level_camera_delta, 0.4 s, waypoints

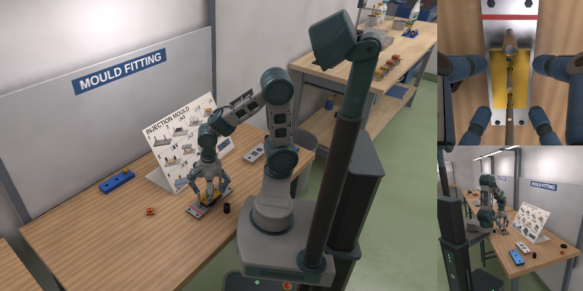R -42 903 937, 0 100 1, -7 -1 100, 77, tips 0 -48 157, 48 0 157, 0 48 158, -48 0 158. Base. Camera 1819, 0 59 81, 100 1 0

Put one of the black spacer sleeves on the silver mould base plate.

R483413482500500513476t500513500i487500500m500487500r513500500 B500500500
